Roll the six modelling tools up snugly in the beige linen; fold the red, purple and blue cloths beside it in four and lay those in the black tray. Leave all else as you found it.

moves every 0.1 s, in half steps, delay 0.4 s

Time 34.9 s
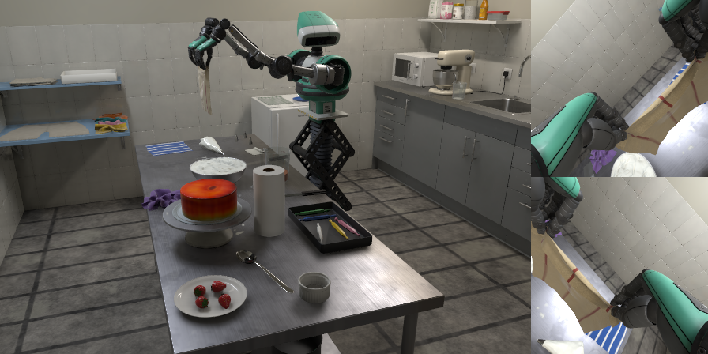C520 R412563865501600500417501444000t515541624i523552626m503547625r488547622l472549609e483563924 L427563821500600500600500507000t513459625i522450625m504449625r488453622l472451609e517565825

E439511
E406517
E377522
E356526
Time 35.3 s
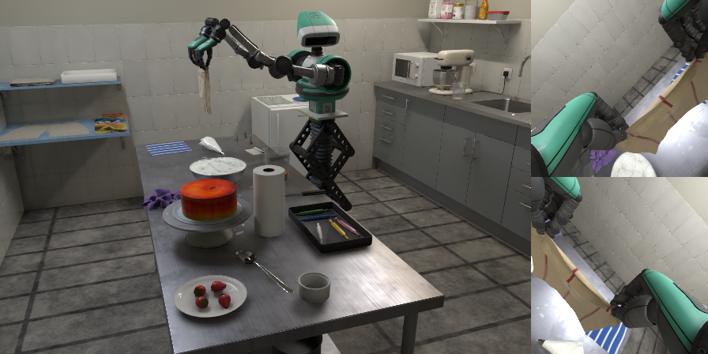C520 R412562865501600500417501444000t515541624i523552626m503547625r488547622l472549609e483562924 L427563821500600500600500507000t513459625i522450625m504449625r488453622l472451609e517565825

E343528
E341529
E349527
E367524
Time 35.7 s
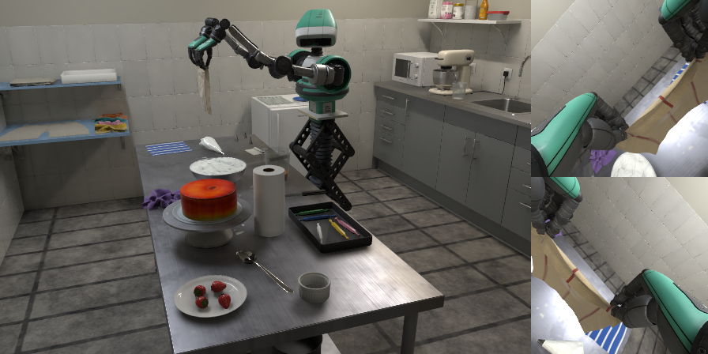C520 R412562865501600500417501444000t515541624i523552626m503547625r488547622l472549609e483562924 L427563821500600500600500507000t513459625i522450625m504449625r488453622l472451609e517565825

E394519
E427513
hold
hold
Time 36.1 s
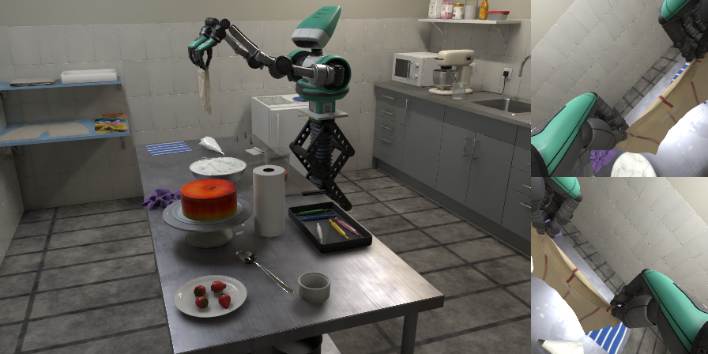C520 R412562865501600500417501444000t515541624i523552626m503547625r488547622l472549609e483562924 L427563821500600500600500507000t513459625i522450625m504449625r488453622l472451609e517565825

hold
hold
hold
hold
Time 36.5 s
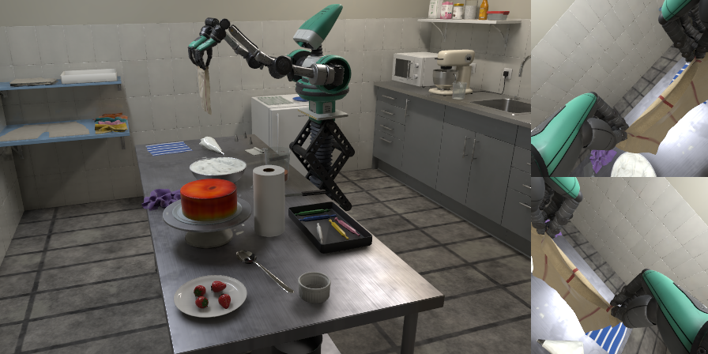C520 R412562865501600500417501444000t515541624i523552626m503547625r488547622l472549609e483562924 L427563821500600500600500507000t513459625i522450625m504449625r488453622l472451609e517565825

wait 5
B500502500
B499505500
B499508500
B499511500
B499514500
B498516500
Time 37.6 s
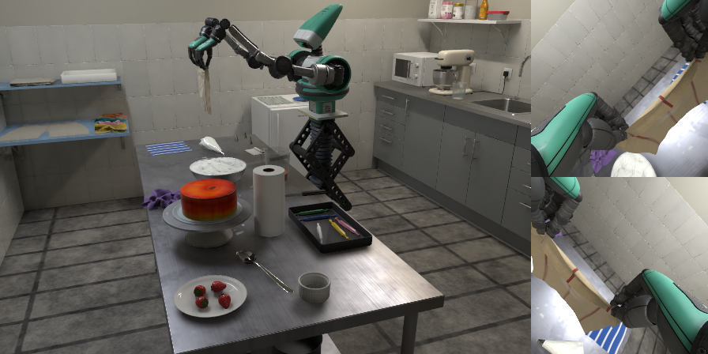C520 R412562865501600500417501444000t515541624i523552626m503547625r488547622l472549609e484562923 L427563821500600500600500507000t513459625i522450625m504449625r488453622l472451609e518565824

B498518499
B498521499
B498524500
B497527500
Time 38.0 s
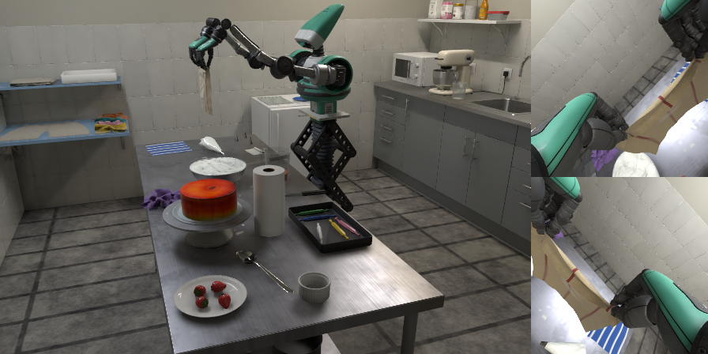C520 R414562860501600500417501444000t515541624i523552626m503547625r488547622l472549609e486562918 L429563816500600500600500507000t513459625i522450625m504449625r488453622l472451609e520565819

L501498496502500501500 B497530499
L503498497 B497532499
B497534500
B496536500
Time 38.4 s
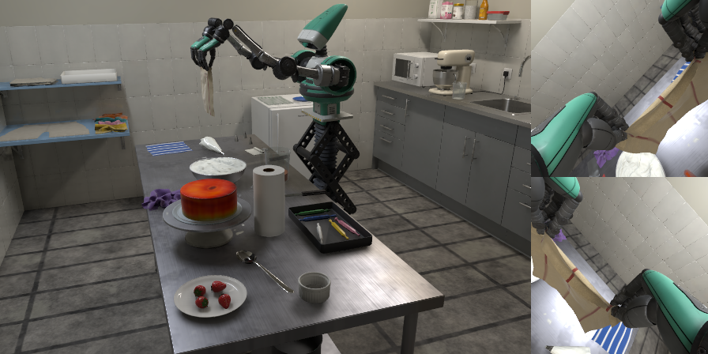C520 R418562851501600500417501444000t515541624i523552626m503547625r488547622l472549609e490562909 L433563807500600499600500507000t513459625i522450625m504449625r488453622l472451609e524565810

B496539499
B496541499
B496543499
B495545500
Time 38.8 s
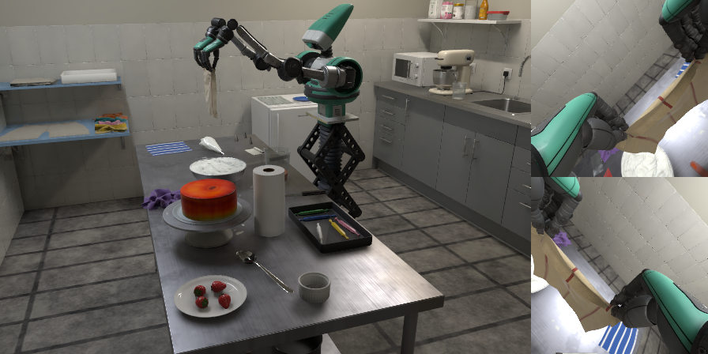C520 R424562840501600500417501444000t515541624i523552626m503547625r488547622l472549609e496562897 L438562795500600500600500507000t513459625i522450625m504449625r488453622l472451609e530565797

B495547500
B495549499
B495550499
B495552499
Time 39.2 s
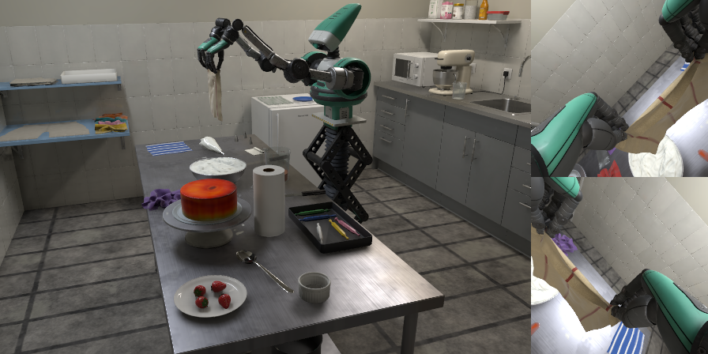C520 R431562825501600500417501444000t515541624i523552626m503547625r488547622l472549609e504562880 L445562780500600500600500507000t513459625i522450625m504449625r488453622l472451609e537565781

B495554499
B495556499
B494557499
B494558499
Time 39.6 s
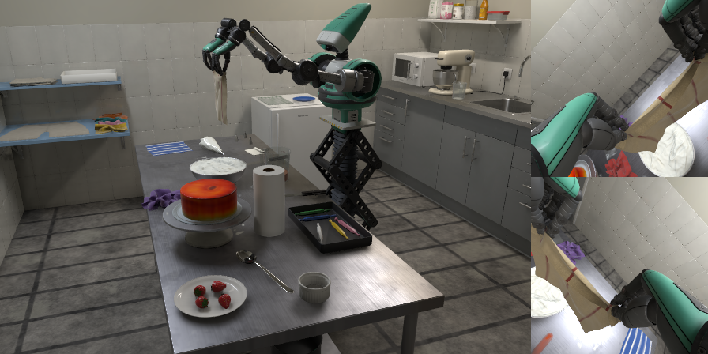C520 R440562806501600500417501444000t515541624i523552626m503547625r488547622l472549609e513562862 L454562761500600500600500507000t513459625i522450625m504449625r488453622l472451609e546565762

B494559499
B494561499
B494562499
B494562499
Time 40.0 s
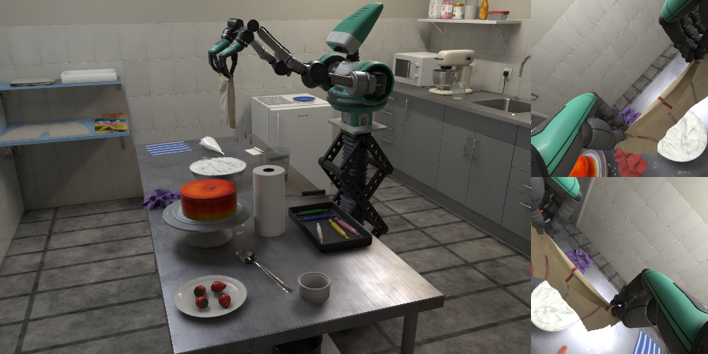C520 R449562785501600500417501444000t515541624i523552626m503547625r488547622l472549609e523562840 L463563740500600500600500506000t513459625i522450625m504449625r488453622l472451609e556565740

B493563500
B493564499
B494564499
B494564499
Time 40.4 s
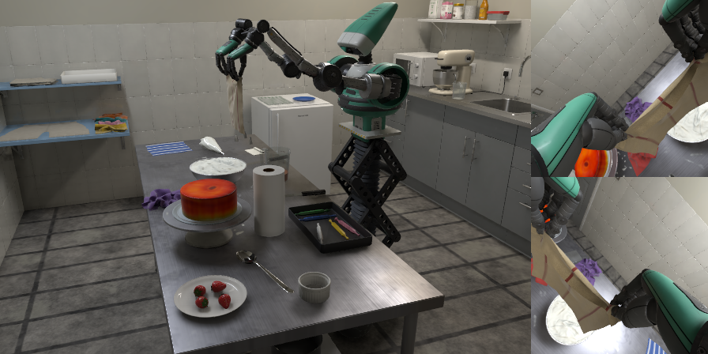C520 R460562762501600500417501445000t515541624i523552626m503547625r488547622l472549609e533562817 L474562717500600500600500506000t513459625i522450625m504449625r488453622l472451609e566565717

B493565499
B493566499
B494565499
B494565499
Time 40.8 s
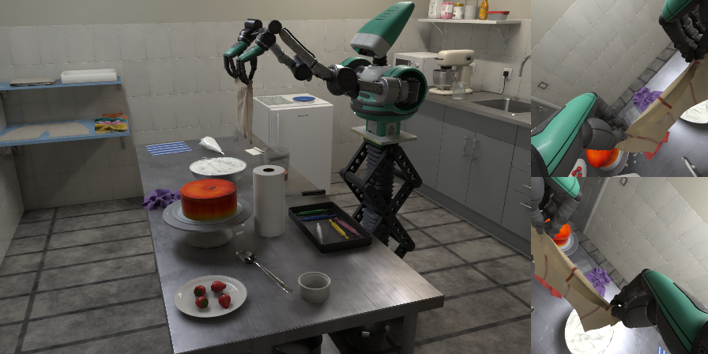C520 R472562735501600500417501445000t515541624i523552626m503547625r488547622l472549609e544562792 L486562690500600500600500506000t513459625i522450625m504449625r488453622l472451609e577565692

B493565499
B493565499
B494564499
B494563499
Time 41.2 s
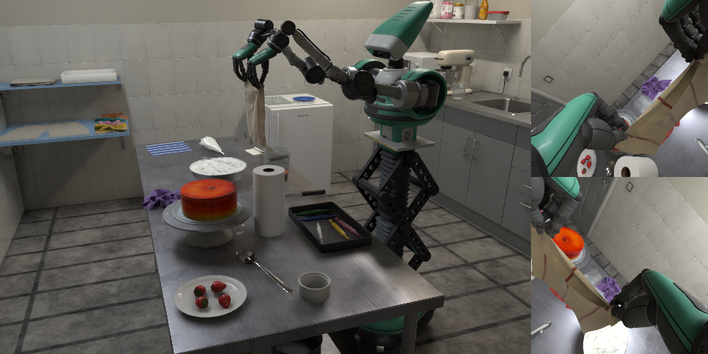C520 R482562713501600500416501445000t515541624i523552626m503547625r488547622l472549609e556562767 L496562668500600500600500505000t513459625i522450625m504449625r488453622l472451609e588565667

B494563499
B494562499
B494561499
B493560499
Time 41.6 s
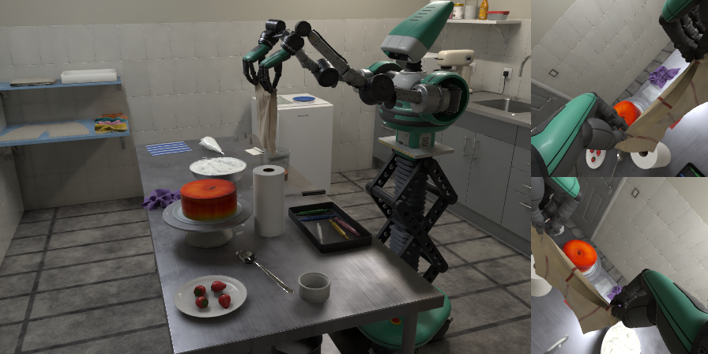C520 R493562689501600500416501445000t515541624i523552626m503547625r488547622l472549609e567562743 L507562644500600500600500505000t513459625i522450625m504449625r488453622l472451609e599565643

B494559499
B494558499
B494557499
B494555499
